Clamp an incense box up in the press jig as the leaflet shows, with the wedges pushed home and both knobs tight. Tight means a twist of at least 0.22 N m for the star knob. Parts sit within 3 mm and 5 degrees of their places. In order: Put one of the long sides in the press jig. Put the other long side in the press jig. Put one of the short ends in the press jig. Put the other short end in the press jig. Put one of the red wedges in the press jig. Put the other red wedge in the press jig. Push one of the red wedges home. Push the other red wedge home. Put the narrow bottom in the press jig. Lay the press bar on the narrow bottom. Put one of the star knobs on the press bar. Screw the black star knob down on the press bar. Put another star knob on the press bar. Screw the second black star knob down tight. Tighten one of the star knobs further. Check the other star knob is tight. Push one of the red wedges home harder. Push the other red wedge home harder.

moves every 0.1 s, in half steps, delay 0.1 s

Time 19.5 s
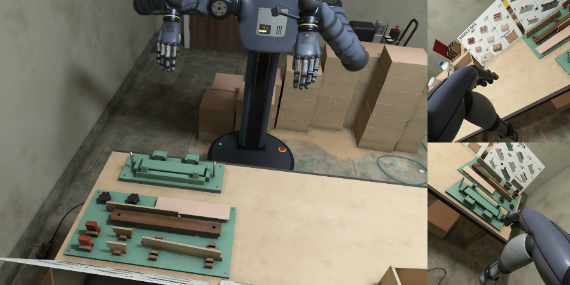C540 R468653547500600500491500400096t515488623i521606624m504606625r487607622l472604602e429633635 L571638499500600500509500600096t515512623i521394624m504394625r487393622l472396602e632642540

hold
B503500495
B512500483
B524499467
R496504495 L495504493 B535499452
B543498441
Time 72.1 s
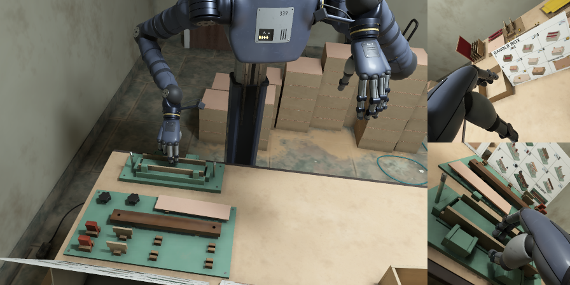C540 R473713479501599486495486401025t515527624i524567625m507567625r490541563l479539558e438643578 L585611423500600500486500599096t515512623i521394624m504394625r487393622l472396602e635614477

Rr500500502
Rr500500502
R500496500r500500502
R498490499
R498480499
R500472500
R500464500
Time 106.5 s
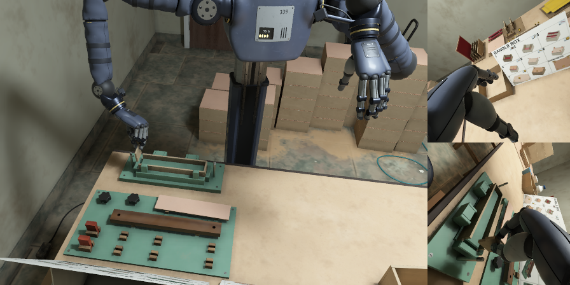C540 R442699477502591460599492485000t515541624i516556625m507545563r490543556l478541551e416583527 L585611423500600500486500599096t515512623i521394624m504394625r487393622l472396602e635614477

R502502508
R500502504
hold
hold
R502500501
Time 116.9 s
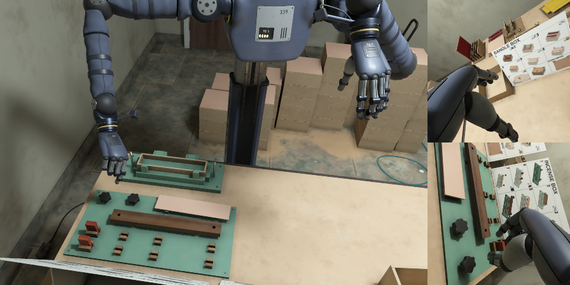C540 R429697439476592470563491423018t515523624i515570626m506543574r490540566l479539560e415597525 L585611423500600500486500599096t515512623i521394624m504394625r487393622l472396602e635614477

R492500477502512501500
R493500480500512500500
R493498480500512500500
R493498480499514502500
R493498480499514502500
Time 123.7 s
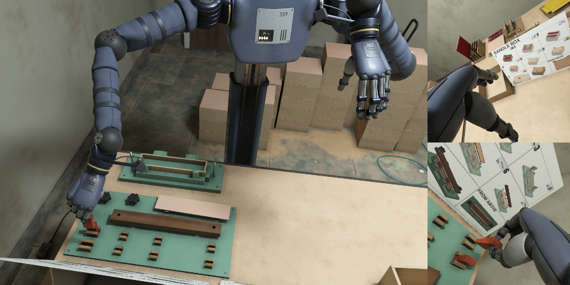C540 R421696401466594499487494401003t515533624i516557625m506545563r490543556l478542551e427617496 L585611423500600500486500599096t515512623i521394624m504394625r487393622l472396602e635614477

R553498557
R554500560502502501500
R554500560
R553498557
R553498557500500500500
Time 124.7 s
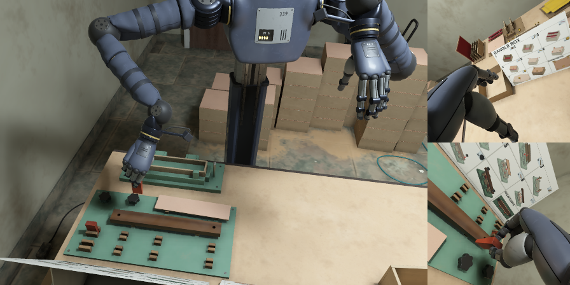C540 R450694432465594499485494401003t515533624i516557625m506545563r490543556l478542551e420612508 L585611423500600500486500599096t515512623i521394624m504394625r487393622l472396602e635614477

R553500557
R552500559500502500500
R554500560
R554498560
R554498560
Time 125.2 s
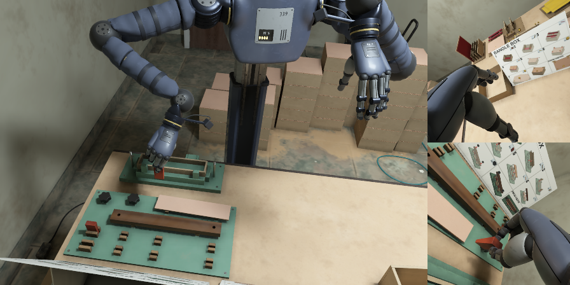C540 R465694448465594499485494401003t515533624i516557625m506545563r490543556l478542551e420615508 L585611423500600500486500599096t515512623i521394624m504394625r487393622l472396602e635614477

R554498560e515522476
R552500559
R546502557
R538506555501502503500
R534512551
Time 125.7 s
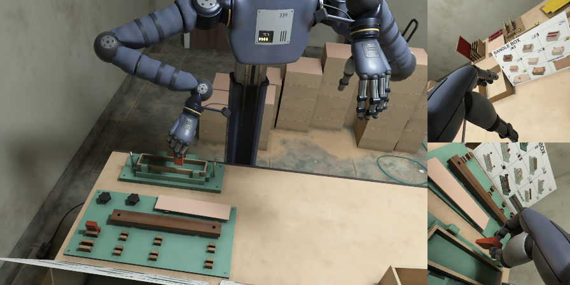C540 R479694464465594499484494401003t515533624i516557625m506545563r490543556l478542551e424621503 L585611423500600500486500599096t515512623i521394624m504394625r487393622l472396602e635615477

R529514546500500500500
R523514540
R519512536
R515510531
R512510523
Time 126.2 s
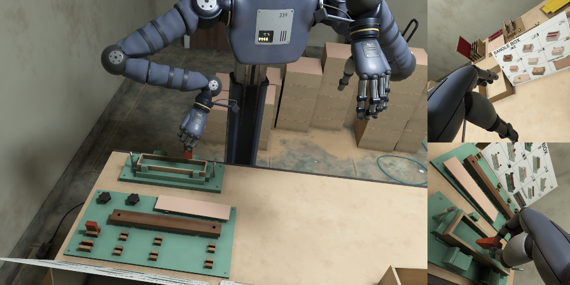C540 R485697475464593499484493402003t515533624i516557625m506545563r490543556l478542551e429630500 L585611423500600500486500599096t515512623i521394624m504394625r487393622l472396602e635615477

R509508516
R507506513
R504502509
hold
hold
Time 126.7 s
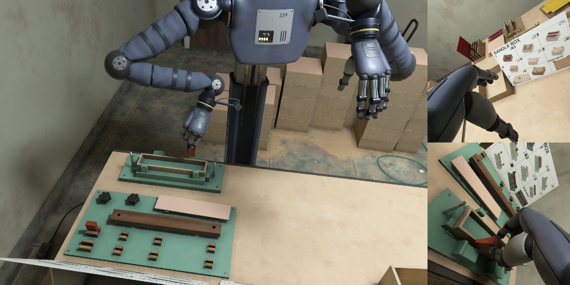C540 R487699479464593499484493402003t515533624i516557625m506545563r490543556l478542551e431634499 L585611423500600500486500599096t515512623i521394624m504394625r487393622l472396602e635615477

hold
R500502500
R500504500498500499500
R502506501
R500508500498500499500
R501510498
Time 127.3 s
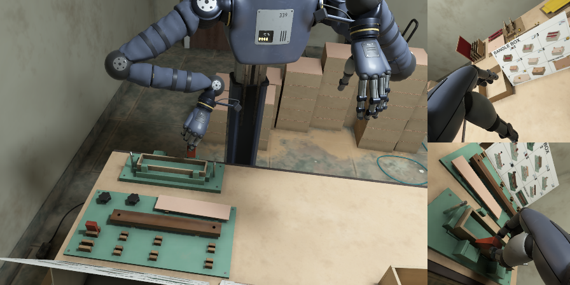C540 R487700479465594499484493402003t515533624i516557625m506545563r490543556l478542551e431634500 L585611423500600500486500599096t515512623i521394624m504394625r487393622l472396602e635615477

R501510498
R502510501
R500508500
R500506500
R500506500
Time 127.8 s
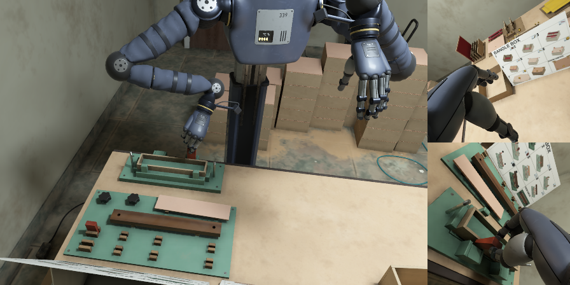C540 R487702479465594498484492402003t515533624i516557625m506545563r490543556l478542551e431635500 L585611423500600500486500599096t515512623i521394624m504394625r487393622l472396602e635615477

Re502494496
hold
hold
hold
hold
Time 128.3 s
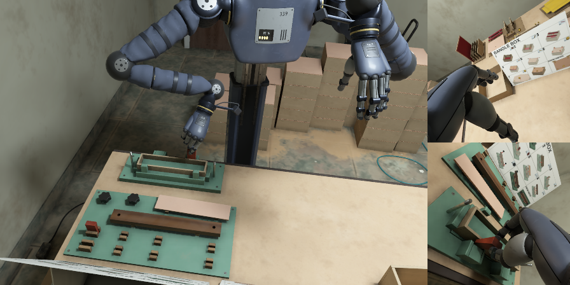C540 R488703479465594498484492402003t515533624i516557625m506545563r490543556l478542551e432635499 L585611423500600500486500599096t515512623i521394624m504394625r487393622l472396602e635614477

R500500500
R500502500
hold
R500504500
hold
R499504502
R499504502
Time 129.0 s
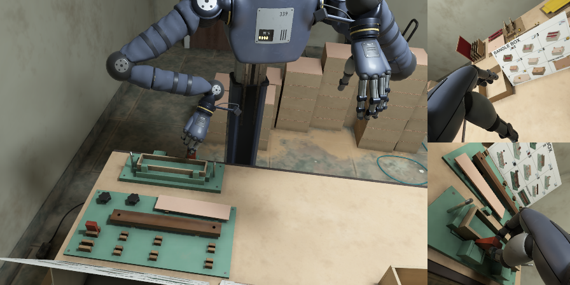C540 R487704479465594498484492402003t515533624i516557625m506545563r490543556l478542551e432635499 L585611423500600500486500599096t515512623i521394624m504394625r487393622l472396602e635614477

R499506502
R500506500
R500506500
R500506500
R500506500
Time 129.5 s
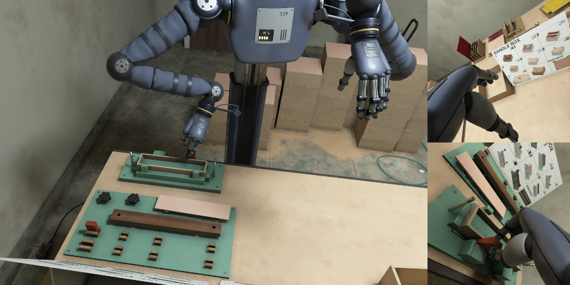C540 R487705479465594498484492402003t515533624i516557625m506545563r490543556l478542551e432635500 L585611423500600500486500599096t515512623i521394624m504394625r487393622l472396602e635614477

R500506500
R500506500
R500506500
R500506500
R500506500
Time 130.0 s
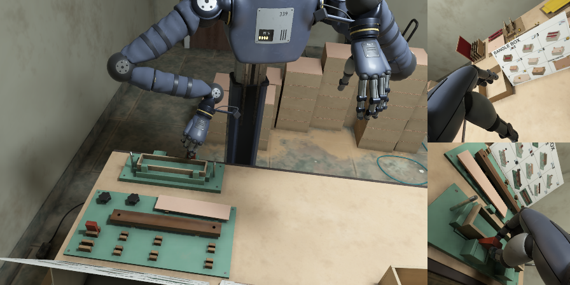C540 R487707479465594498484492402003t515533624i516557625m506545563r490543556l478542551e432636500 L585611423500600500486500599096t515512623i521394624m504394625r487393622l472396602e635614477

R501506498
R503506499
R502504501
hold
R499502502
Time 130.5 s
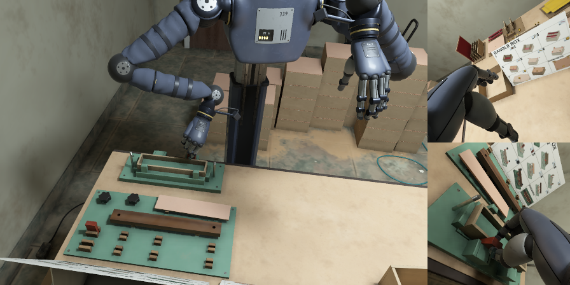C540 R487709479465594498484492402003t515533624i516557625m506545563r490543556l478542551e433637500 L585611423500600500486500599096t515512623i521394624m504394625r487393622l472396602e635614477

hold
R500500500
hold
Rt500505499i500496499
Rt500501500i500500501
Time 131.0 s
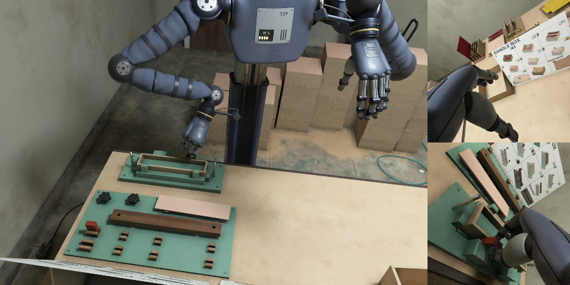C540 R487709479465594498484492402003t515533624i516557625m506545563r490543556l478542551e433637500 L585611423500600500486500599096t515512623i521394624m504394625r487393622l472396602e635614477

Rt500498500i500501500
Rt500497500i500502499
Rt500496500i499503499
Rt500493500i499510500m500500502r500499502l500499501
Rt500495500m500497504r500497503l500498505
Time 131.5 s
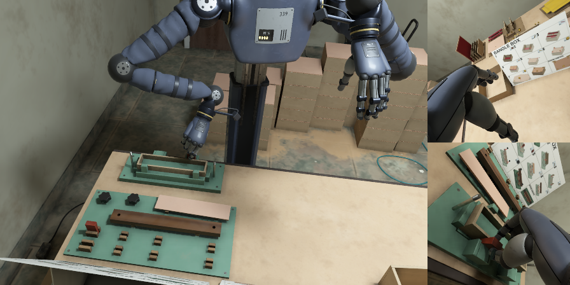C540 R487709479465594498484492402007t515530624i516559625m506545563r490543556l478542551e433637500 L585611423500600500486500599096t515512623i521394624m504394625r487393622l472396602e635614477

Rt500497500m500500505r500498506l500499504
Rm500498505r500499504l501498504
Rm500500506r500500503l501499504
Rm500500505r500500502l501499504
Rm500501505r500500502
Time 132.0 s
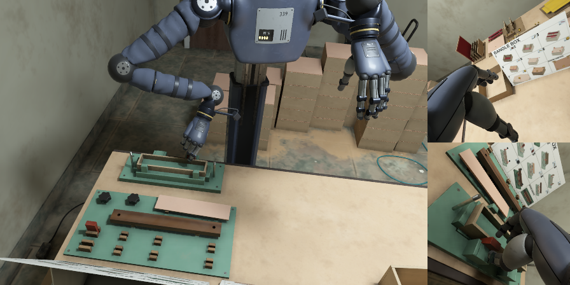C540 R487709479465594498484492402016t515525624i515569626m507543569r490540562l479539556e433637500 L585611423500600500486500599096t515512623i521394624m504394625r487393622l472396602e635614477

R500498500m500500502r500500502l500500502
R501494503m500500502r500500502
R501488503r500500502
R500482500
R498476499r500500501
